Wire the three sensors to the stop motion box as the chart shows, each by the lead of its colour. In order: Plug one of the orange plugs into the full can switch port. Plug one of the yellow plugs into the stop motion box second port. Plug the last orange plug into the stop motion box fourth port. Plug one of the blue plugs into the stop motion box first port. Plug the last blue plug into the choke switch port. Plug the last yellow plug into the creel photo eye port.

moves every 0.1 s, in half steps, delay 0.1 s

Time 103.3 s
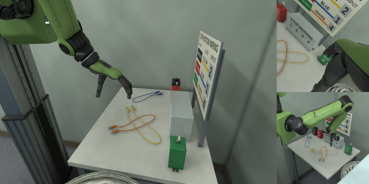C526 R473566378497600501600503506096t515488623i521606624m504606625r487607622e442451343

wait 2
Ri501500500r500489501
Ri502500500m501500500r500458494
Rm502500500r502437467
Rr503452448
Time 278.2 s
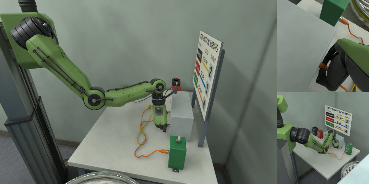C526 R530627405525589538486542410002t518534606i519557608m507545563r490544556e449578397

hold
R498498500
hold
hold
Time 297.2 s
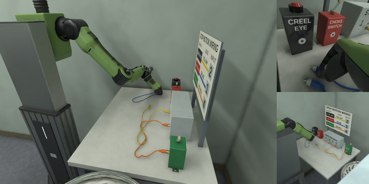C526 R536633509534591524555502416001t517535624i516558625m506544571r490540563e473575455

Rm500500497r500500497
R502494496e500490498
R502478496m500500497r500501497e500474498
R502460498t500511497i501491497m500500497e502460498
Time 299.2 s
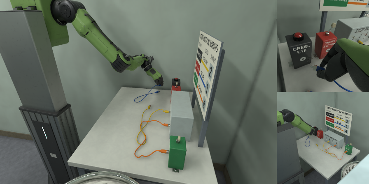C526 R535614508534591524551503414002t516535624i516560626m507544565r490542559e472556455

R452522502510528503500
R448522505510532503500
R448522507510532503500
R452518506506528503500
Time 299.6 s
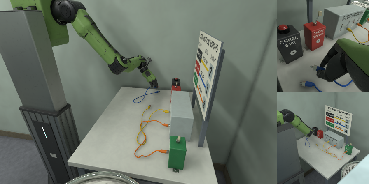C526 R525618509537590523532511406002t516535624i516560626m507544565r490542559e466560459

R460512506504522504500
R474506504502514502500
hold
hold
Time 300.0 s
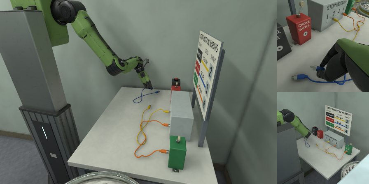C526 R518621510539590521519514403002t516535624i516560626m507544565r490542559e464562461

R500500500500500500500
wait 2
R500500500
hold
B500500493
B500500480
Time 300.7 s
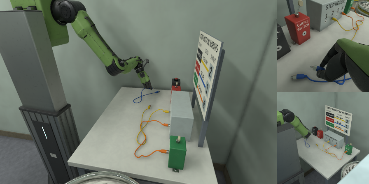C526 R518621509539590521519514403002t516535624i516560626m507544565r490542559e464562461

B500500462
R500500496 B500500447
B500500437
B500500431
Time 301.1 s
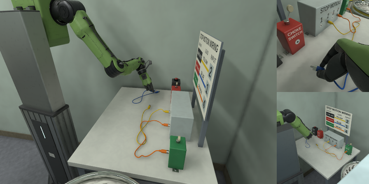C526 R523621491541590516507514401002t516535624i516560626m507544565r490542559e463562447

R500500500 B500500430
B500500434
B500500444
B500500456
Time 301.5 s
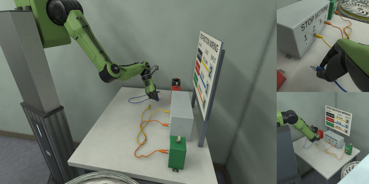C526 R526621461543590507487514402002t516535624i516560626m507544565r490542559e459562430

R500498502 B500500472
hold
R500498504
hold
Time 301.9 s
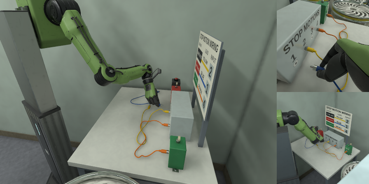C526 R526621450544590504481514403002t516535624i516560626m507544565r490542559e457562426

hold
hold
hold
R504500500t502507498i501491497r500500499
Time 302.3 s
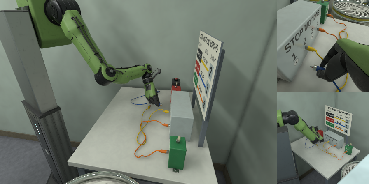C526 R526621451544590505481514403002t516535624i516560626m507544565r490542559e457562426

R510502499m500500499
R516504497498500502500r500501498
R518506494t500508498m500501498
R520506494498502502500
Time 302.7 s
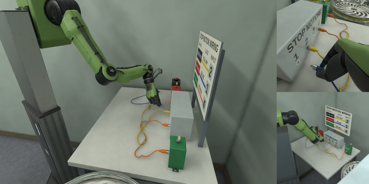C526 R528621450543590504481513403001t518535624i516559625m507544564r490542557e459562428

R520504496
R520502496498500502500
R518502496
R516502497
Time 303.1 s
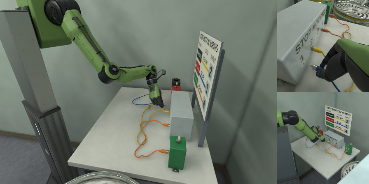C526 R532622449541591503480512403002t517535625i516559625m507545563r490543557e462561430

R514500497
hold
R502500500
hold
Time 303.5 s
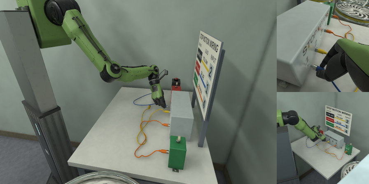C526 R535623448541591503480512403002t517535625i516559625m507545563r490543557e463560431

hold
R500500500500500500500t500510497i502490496r500500499
R502498500500498500500i502489496
R504498500500496500500
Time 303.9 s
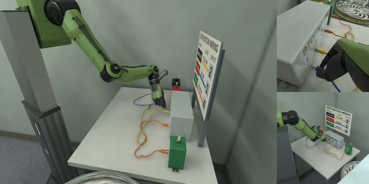C526 R535623448541591503480512403001t517535625i516558625m507545563r490543556e463560431

R504498498498496502500t500511497m500500499
R504500498498496502500
R504500500500494502500
R502500500500496500500
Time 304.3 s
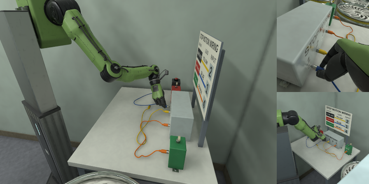C526 R536622448540591504483512402001t517535625i516558625m507545563r490543556e463560431

R502500500
R502500500
R504500500
R504500500
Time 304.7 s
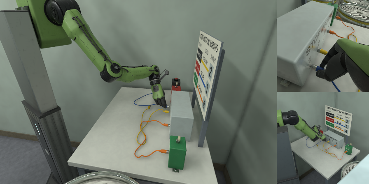C526 R536623448540591504484512402001t517535625i516558625m507545562r490543556e463560431

R504498500
R504498500
hold
R504500500t501512496i502488496
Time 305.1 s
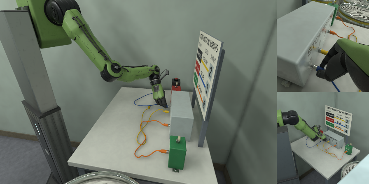C526 R537622448540592504484512402001t516535625i516558625m507545562r490543556e464559431

R506500499t501514495i502486495
R506500499t502517494i503484494
R500500500t503519493i504481492
Rt503521492i504479491
